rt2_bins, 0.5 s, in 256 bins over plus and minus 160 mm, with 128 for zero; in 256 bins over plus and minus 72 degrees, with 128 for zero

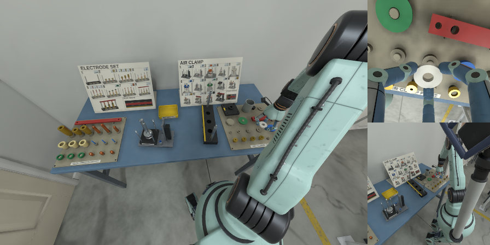R 223 -412 932, 0 0 -100, -57 -82 0, 38, tips 0 -28 146, 22 13 147, -24 13 146. Base. Head -24 54. Camera 39 180 1520, 53 -24 -81, -41 -91 0

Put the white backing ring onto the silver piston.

0 162 175 185 128 128 141 214 128 130 127 126 127 127 130 127 126 128 128 128 128 128
